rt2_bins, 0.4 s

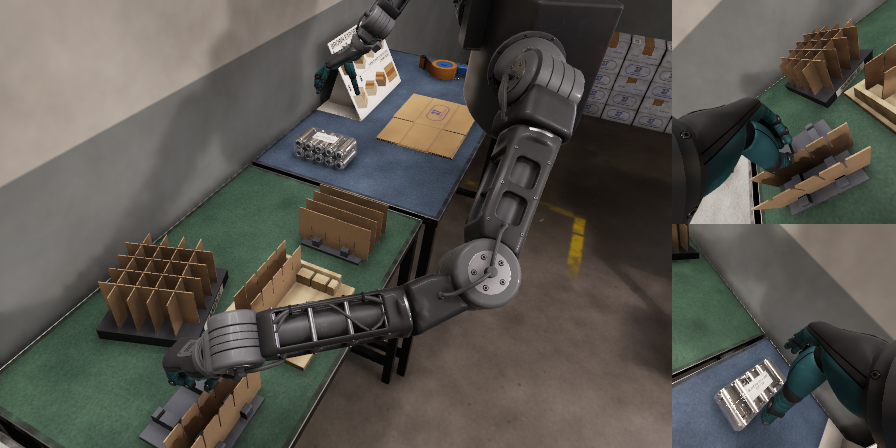R 374 -390 1047, 0 0 -100, 100 0 0, 96, tips 15 -12 123, 21 106 124, 4 106 125, -13 107 122. L 572 545 938, 0 0 -100, -91 41 0, 13, tips 14 -33 124, 23 -61 125, 6 -61 125, -10 -40 66. Camera 353 1003 1678, 0 -77 -64, -100 -3 3

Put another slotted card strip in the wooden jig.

0 128 128 128 128 128 128 0 128 128 128 128 128 128 128 128 128 128 128 128 127 128 127 129 129 128 219 128 128 128 128 128 128 128 128 128 128 128 128
